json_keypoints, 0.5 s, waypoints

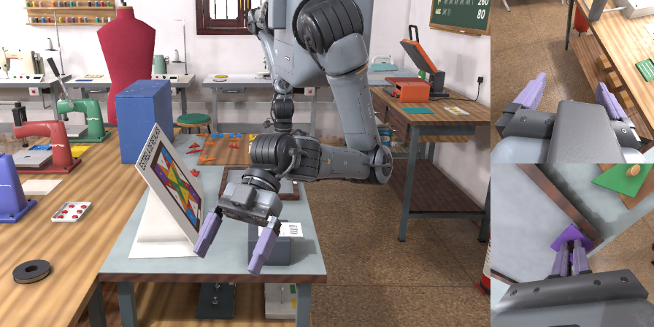R -15 -399 902, 0 0 -100, -71 -70 0, 11. L 306 563 1096, 49 59 -64, 77 -64 0, 94. Base. Camera 372 1196 1489, -14 -93 -34, -99 15 0
{"right": {"points": [-14.8, -398.9, 1022.3, -4.3, -387.9, 902.3, -26.3, -409.5, 902.4]}, "left": {"points": [247.0, 492.6, 1172.7, 349.8, 526.5, 1095.7, 262.3, 599.6, 1095.5]}, "base": [0.0, 0.0, 0.000]}

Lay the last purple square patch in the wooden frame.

{"right": {"points": [-16.0, -397.6, 997.9, -7.8, -390.6, 878.0, -22.3, -404.4, 877.8]}, "left": {"points": [246.8, 492.9, 1172.8, 349.6, 526.7, 1095.8, 262.1, 599.9, 1095.6]}, "base": [-0.2, 0.0, 0.000]}
